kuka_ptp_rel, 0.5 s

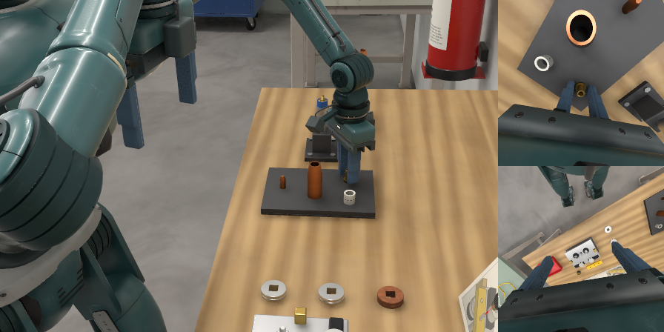R joints 103 18 -60 114 -62 114 -74, 285 -45 372, 0 0 -100, 0 100 0, 110. L joints -49 113 11 104 97 -49 69, 371 442 33, 0 0 -100, -71 71 0, 26. Torso joints 447. Base. Camera 667 -611 695, -38 78 -51, 91 41 -4

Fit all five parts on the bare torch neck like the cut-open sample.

L: PTP_REL {A1 -0.54, A2 0.32, A3 0.44, A4 -0.49, A5 0.47, A6 0.08, A7 -0.31}
L: GRIP(22.1)
